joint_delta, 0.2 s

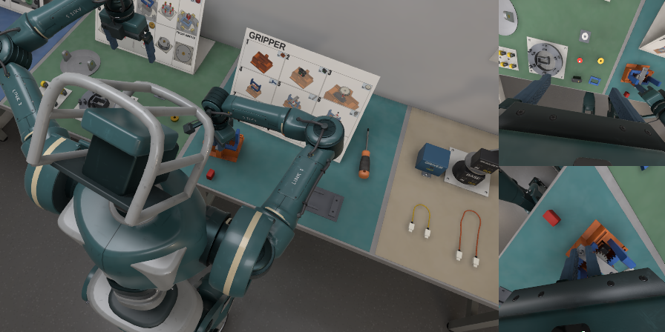R joints 97 13 -102 102 -85 78 -63, 386 15 69, 0 0 -100, 49 87 0, 15. L joints 117 56 -93 94 -72 109 -138, 444 302 281, -1 0 -100, 1 -100 0, 110. Torso joints 329. Base. Camera -153 -279 1040, 46 16 -87, 40 -92 4

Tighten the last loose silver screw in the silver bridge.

R490502511500491511198500 B500500500
